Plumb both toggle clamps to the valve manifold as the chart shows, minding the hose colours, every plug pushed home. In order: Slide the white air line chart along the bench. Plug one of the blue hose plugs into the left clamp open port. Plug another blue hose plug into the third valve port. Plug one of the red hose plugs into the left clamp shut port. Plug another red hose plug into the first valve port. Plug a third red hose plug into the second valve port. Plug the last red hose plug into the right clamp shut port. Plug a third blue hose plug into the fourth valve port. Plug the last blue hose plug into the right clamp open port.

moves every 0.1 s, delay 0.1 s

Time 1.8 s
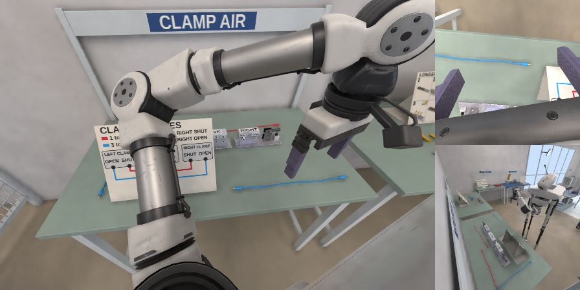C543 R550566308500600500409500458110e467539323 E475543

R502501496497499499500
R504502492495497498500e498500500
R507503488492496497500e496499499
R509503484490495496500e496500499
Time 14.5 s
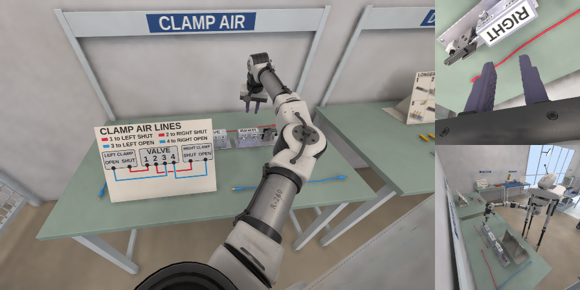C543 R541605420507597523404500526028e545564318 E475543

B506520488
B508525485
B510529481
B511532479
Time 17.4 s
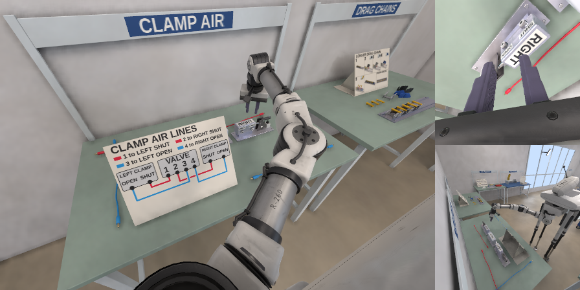C543 R540604420505597524403500524028e546563317 E475543

R477477490501486503500
R470470486502482505500
R464466482502478506500e509490490
R460466480502475507500e506491493
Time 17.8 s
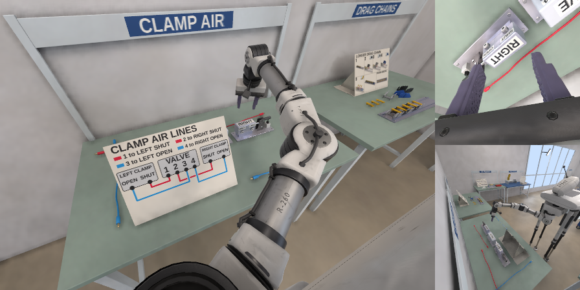C543 R530594415495596526400494502062e550560314 E475543

R455471479501473508500e502495497
R454477479500472508500e499499501
R454485478499472508500e497504504
R454491476499472508500e496508506
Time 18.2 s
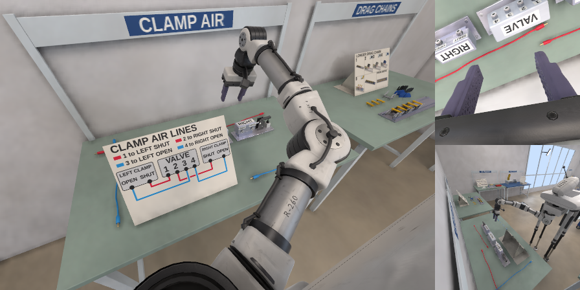C543 R511581406474594522409484462062e551559313 E475543

R455496475498472508500e493511509
R456498475497471507500e489511511
R457499475497471507500e487510512
R458499474496472507500e484509513
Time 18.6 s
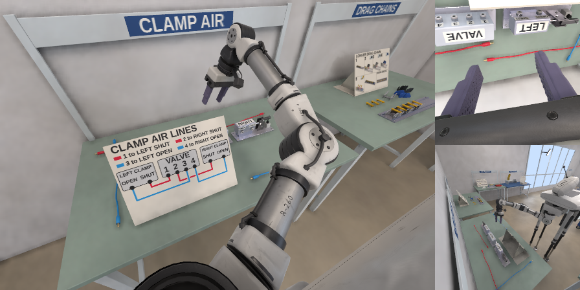C543 R489580394457590502440473425062e547564317 E475543

R458499474495472506500e479508515
R458500474495472506500e477501515
R458501474494472506500e476495513
R460502474494472505500e473490513
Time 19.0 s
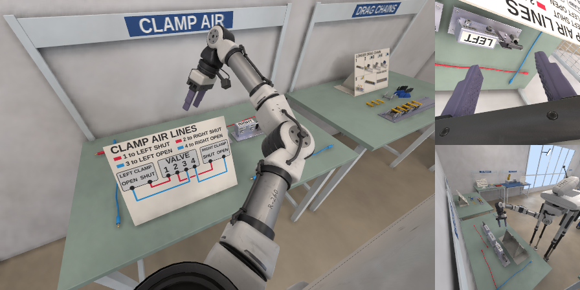C543 R470579383454585475479462410062e537564324 E475543

R460503475494471504500e469488513
R461504476494472503500e464492515
R464505477494474502500e463498514
R468506479494477502500e465501512
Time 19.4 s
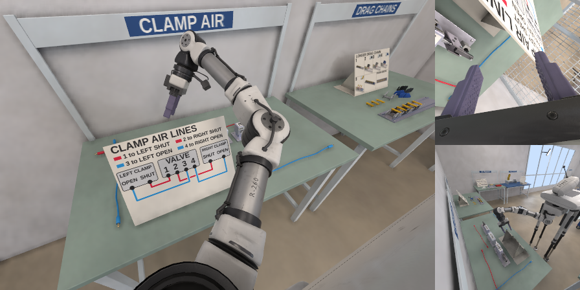C543 R455581373464581453515455412062e522561330 E475543

R476503485495482502500e472494507
R484502490497488501500e480487503
R492501495499494500500e489490500
hold
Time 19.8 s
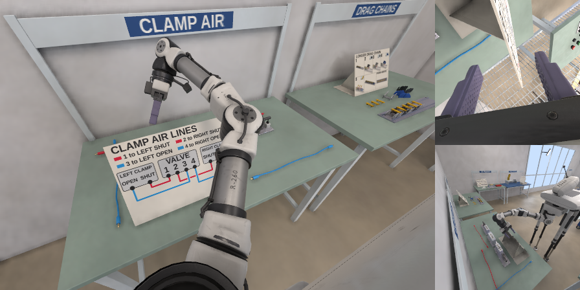C543 R446583367475577441536450421062e513558332 E475543

R500499500
hold
R500501499
R501507497
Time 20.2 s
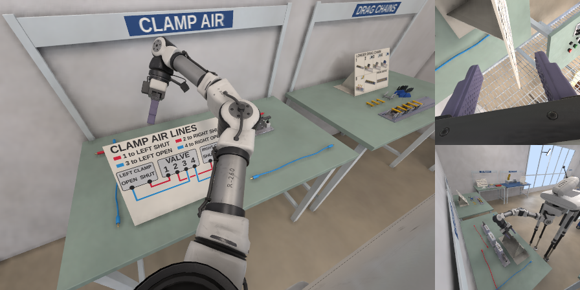C543 R445582367475577441536451421062e513557332 E475543

R503514494
R505518491
R506520490
R506521490e517509497
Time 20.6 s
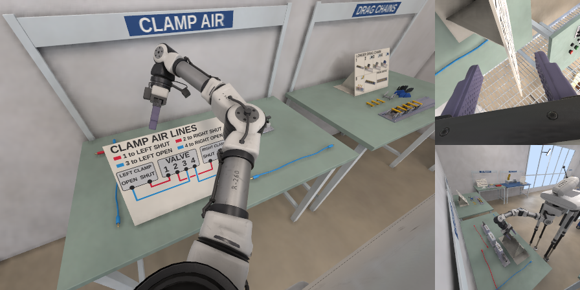C543 R447588364475577441536450421062e519561331 E475543

R505520490e515508497
R504517492e512508497
R504513494e509507498
R502507497e504503499
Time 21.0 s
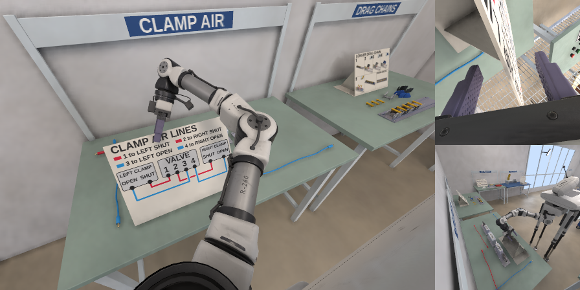C543 R449597360475577441536451421062e525565330 E475543

hold
R500500500
hold
R500500500500500500460
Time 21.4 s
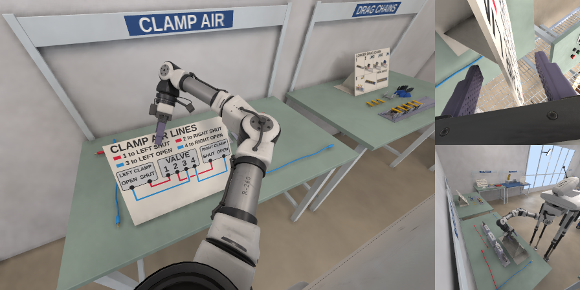C543 R449597360475577441536451421062e525565329 E475543

R500500500500500500460
R500500500500500500460
hold
R500500500500500500460
R500500500500500500463
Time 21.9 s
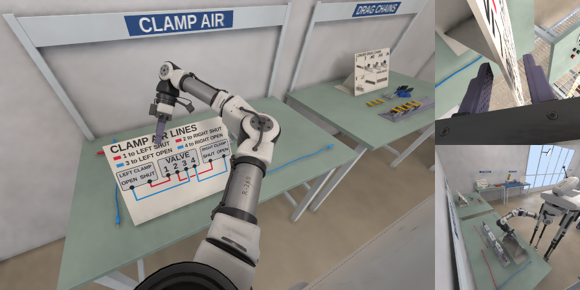C543 R449597360475577441536451421022e525565329 E475543

hold
hold
hold
hold
R502498499500501500500
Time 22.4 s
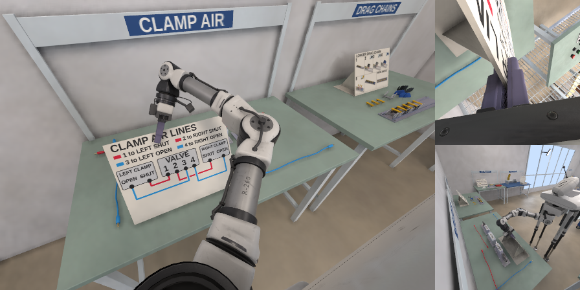C543 R449597359475577441536450421003e525565329 E475543

R504495497500503500500
R507495496500505500500
R509497495500507500500
R510498495499509500500
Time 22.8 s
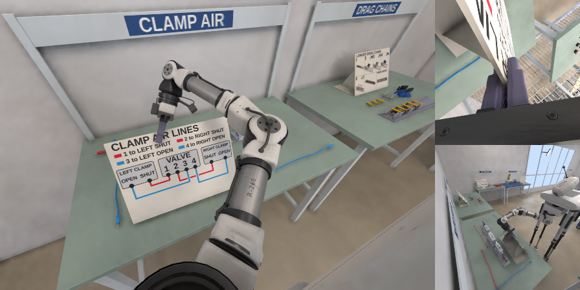C543 R452596358470577443530451418003e531565327 E475543

R510498495499509499500
R510499496500508499500
R509499496500507499500e516497491
R507501497499505500500e512498493
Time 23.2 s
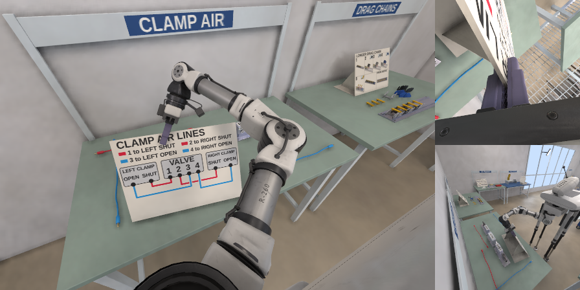C543 R456597356463577448518451415003e539565322 E475543

R505503498499503500500
R503503499
hold
hold
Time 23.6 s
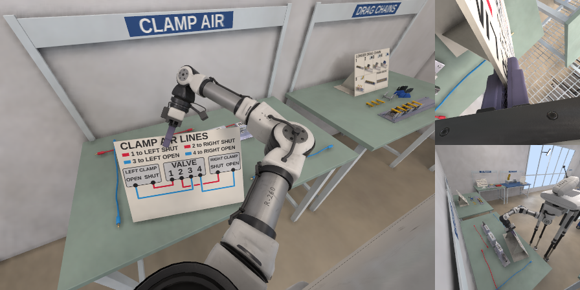C543 R457598355462577448517450415003e541565321 E475543

hold
R500500500500500500525
hold
hold
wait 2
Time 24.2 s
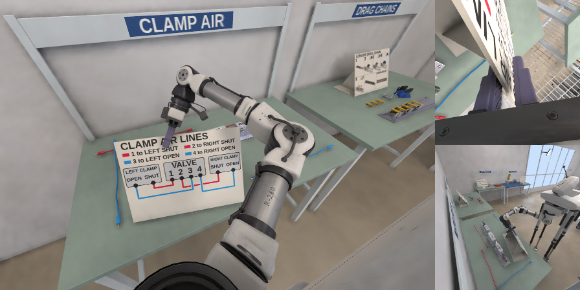C543 R457598355462577448517450415028e541565321 E475543

hold
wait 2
R495493504
R490484508
R484475512
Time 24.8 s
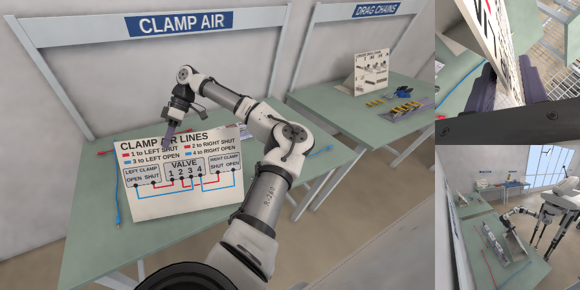C543 R455594357462576448517450415028e539564323 E475543

R480468512e473481511
R475466506501495499500e467477511
R471470495503489497500e463479511
R470481482505483496500e465483509
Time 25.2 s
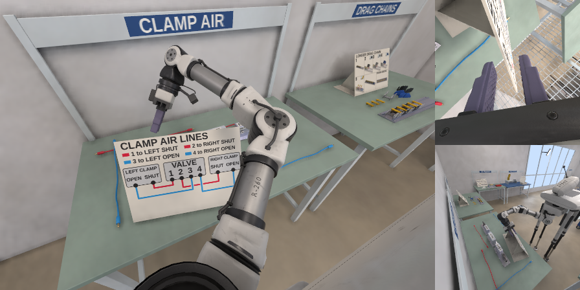C543 R446582360466577447521451415028e525556328 E475543

R471491472505479496500e469487506
R472495468506477496500e470489505
R472497468507477496500e470490504
R472497467507476497500e469489503
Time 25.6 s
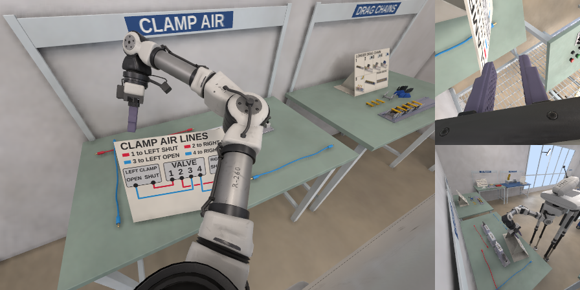C543 R432578346491585447547457423028e511550330 E475543

R472496467507476498500e468490501
R471496468508476499500e467490500
R470497469508477500500e465491499
R471499470508477500500e466492498
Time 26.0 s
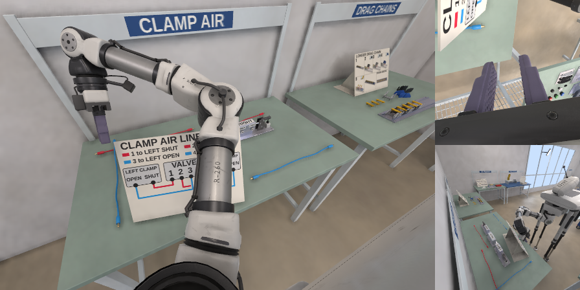C543 R419576332511590458572464440028e496546330 E475543

R473503472508476501500e468494497
R476510476508476502500
R480517479509476503500
R485527484509476504500
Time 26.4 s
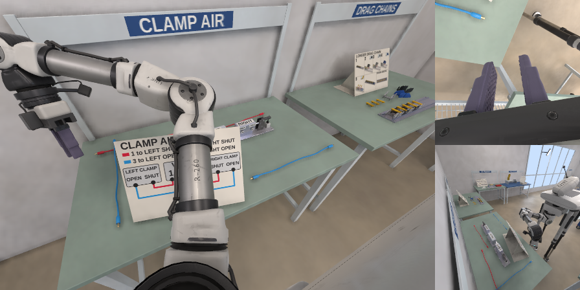C543 R410579323520594473588470462028e484545330 E475543

R490536490509477505500e496511504
R496544497508478506500e505514506
R500548501508480507500e511520508
R502551503507481508500e515524508
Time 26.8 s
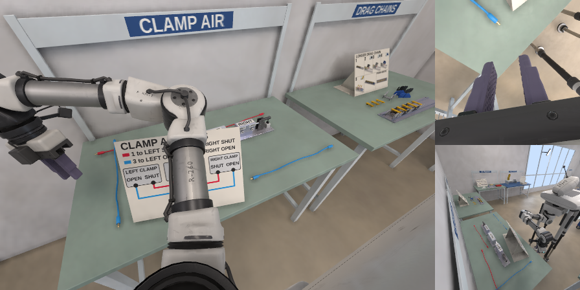C543 R406596319519598493598481492028e485552332 E475543

R503552503506481508500e517525507
R505551502506481508500e519526506
R506549501506482508500e522526506
R505546501504483508500e520525504
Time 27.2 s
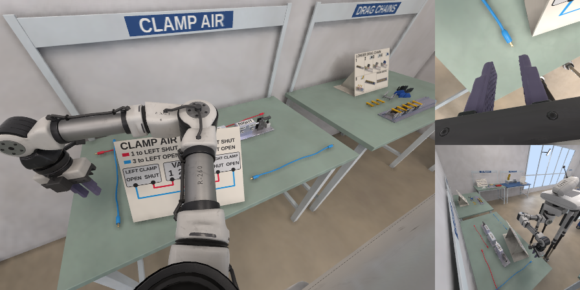C543 R408621320505599508597493522028e493563335 E475543

R503541501503484507500
R502531501503488505500
R501520500502492504500
R501510499
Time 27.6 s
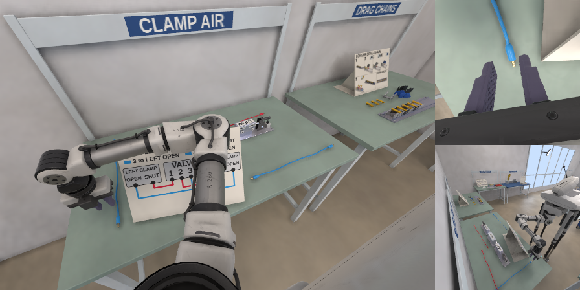C543 R409634320496599512592499539028e499572336 E475543

R500503499500499501500
R500501500
hold
hold
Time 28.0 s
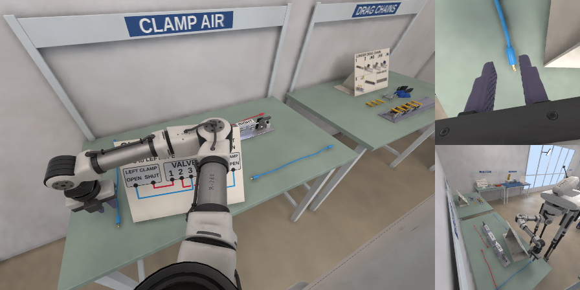C543 R409636320494599513591500541028e500572336 E475543

hold
R501507499
R501515498
R502523496
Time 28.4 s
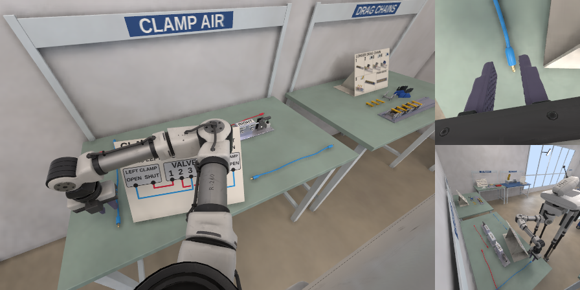C543 R409639320494599513591500541028e500574336 E475543

R503528494e499512501
R503529495
R502526497
R501521499
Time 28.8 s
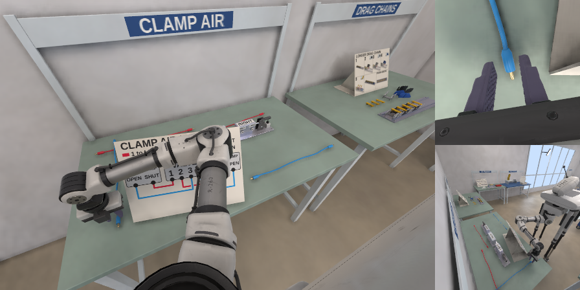C543 R410653318494599512591500541028e500580336 E475543

R501515500
R500508500
hold
hold
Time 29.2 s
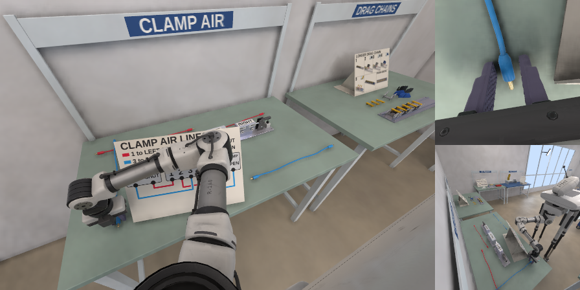C543 R410656318494599513591500541028e499582336 E475543

hold
R500499500500500500472
hold
hold
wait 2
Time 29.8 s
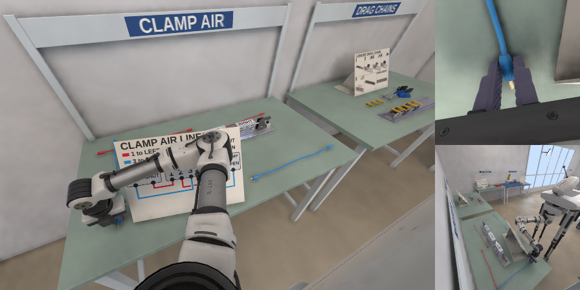C543 R410655318494599513591500541013e499582336 E475543

hold
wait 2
R500490500
R500477499
R499464497500500502500e503480500
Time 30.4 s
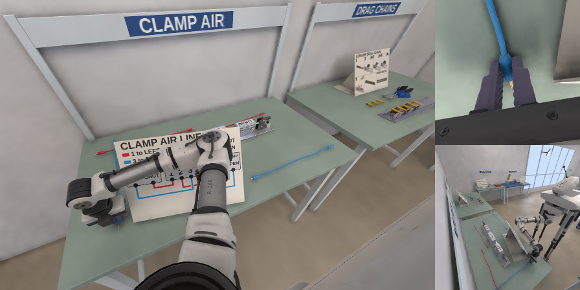C543 R410652318494599513591500541012e500580336 E475543

R497455495499500503500e504476500
R495448492498500505500e505478499
R493445490498501506500e506480499
R492442490498501507500e505480498
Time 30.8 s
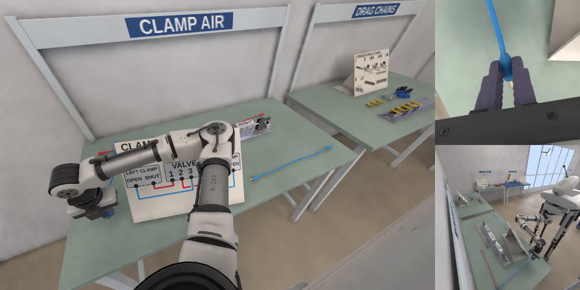C543 R408630314487599511591508540012e502571336 E475543

R491441490498500508500e504481497
R491442490498500509500e504483497
R491442490497500509500e503483497
R491443489497500510500e502484497
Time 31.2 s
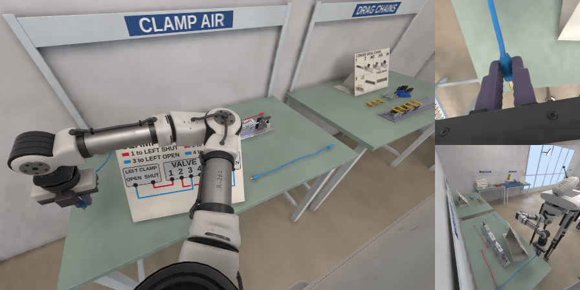C543 R405606310476597509590519540012e504562334 E475543

R491444489497500511500e502487497
R491446491497500511500e502489498
R491449492497499512500e501491498
R491452490497500512500e500492498
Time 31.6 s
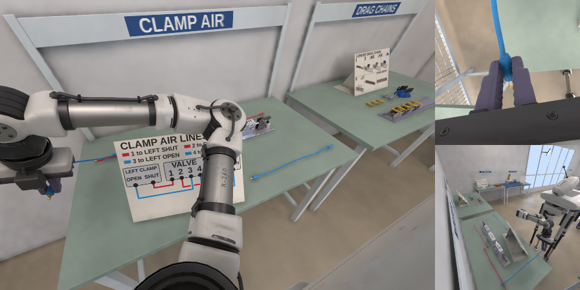C543 R401582306461592504585535539012e505557333 E475543

R492455489496501511500e498492498
R495461486495503508500e498490498
R498467483494504507500e498489497
R500471481494506506500
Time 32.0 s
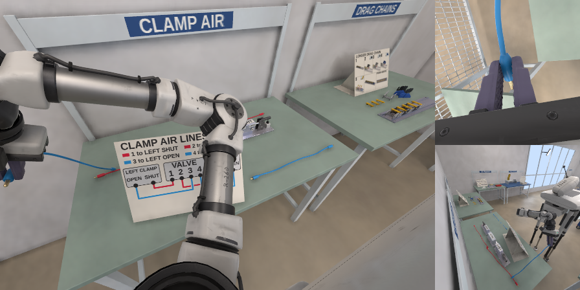C543 R399563300448585500580549534012e504552332 E475543

R503474480494506505500
R504478480494506503500
R504482480494507502500
R504486482494507502500
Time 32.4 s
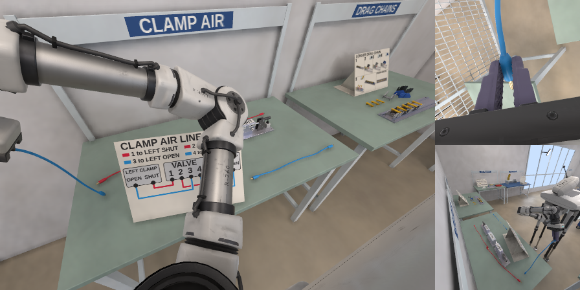C543 R400552292442582498580557521012e503547330 E475543

R504488483494506502500e503489495
R505488484494506502500
R506487483494507502500
R508486484494508501500
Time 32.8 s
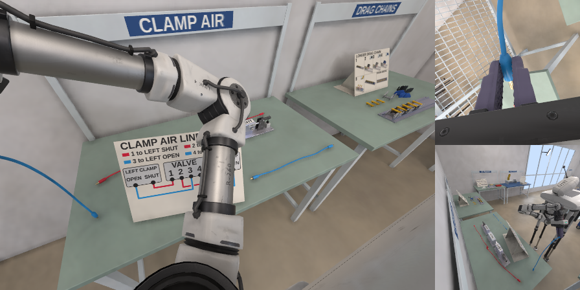C543 R402546283439579497579561506012e505542328 E475543

R510486485493509501500
R513485487493510501500
R516485489493511500500e505491495
R519485490493511499500e501496498
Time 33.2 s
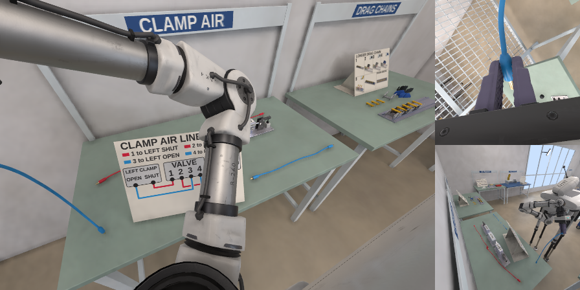C543 R407540278438578498578562490012e507538326 E475543

R521486492492511498500e504496498
R524486497492512498500e512494495
R527487500492512497500e519494493
R529488502491511497500e521497493
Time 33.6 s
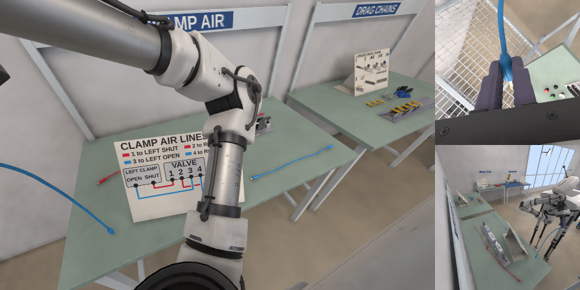C543 R418533275440580499575556466012e512536324 E475543

R530489504491510496500e521500494
R531491505492510496500e521501494
R531491505492510497500e522502494
R531489506491510497500e522503494
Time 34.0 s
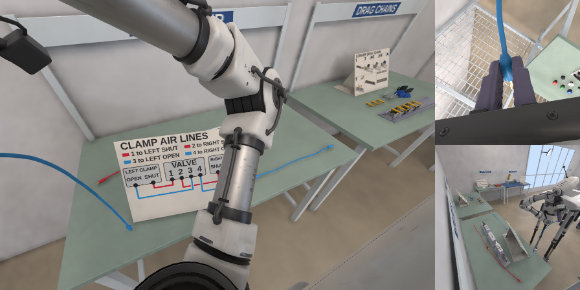C543 R430529277443582498572549450012e522536321 E475543

R531489507491510497500e522504493
R531490507491510498500e522505493
R532491506492510498500e524506491
R532490507492509498500e529504486
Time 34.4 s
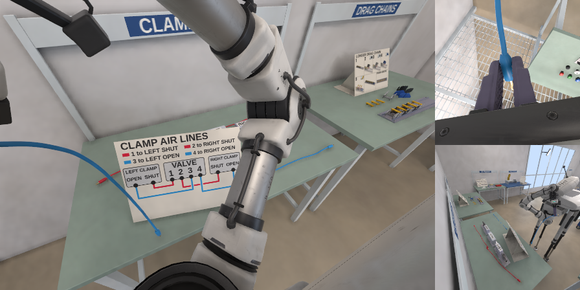C543 R446524280445584495563537432012e532539318 E475543

R532489508491509499500e529505486
R532489507491509500500e525508488
R532490506491509500500e522509489
R531489506491509501500e520508489
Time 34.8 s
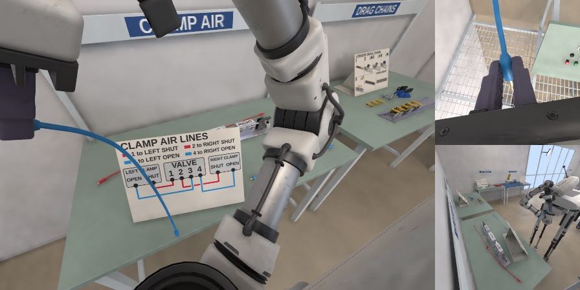C543 R458520283445583492554528421012e543542312 E475543

R531488506492509501500e519508489
R530489506492508501500e518508488
R529489506492508502500e517508489
R524490506493507502500e515506490
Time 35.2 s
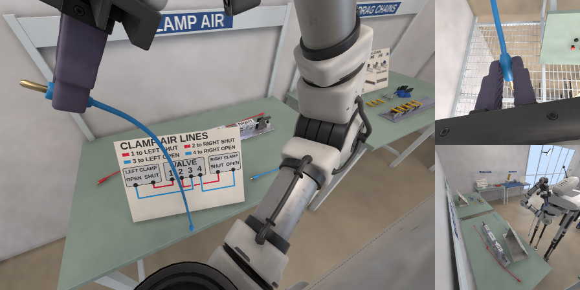C543 R472515285441580489542518411012e551545307 E475543

R519493505495505501500
R510497502498503501500
R503499500
R500500500500500500500
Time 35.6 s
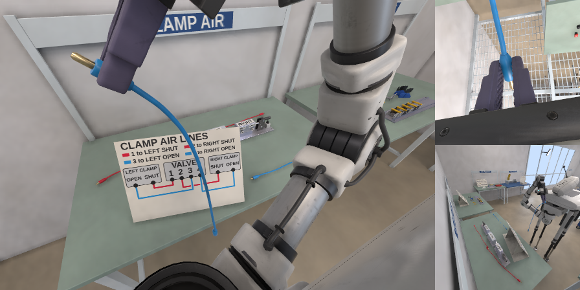C543 R478513287439578488536514408012e555547305 E475543

hold
hold
hold
hold
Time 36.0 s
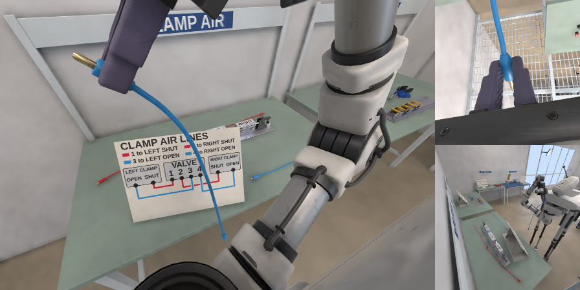C543 R478513287439578488536514408012e555547305 E475543

hold
hold
hold
hold
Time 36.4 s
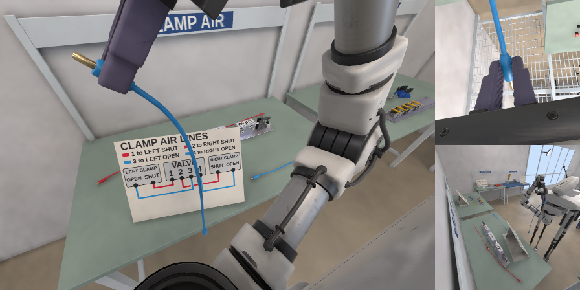C543 R478513287439578488536514408012e555547305 E475543

hold
hold
hold
hold
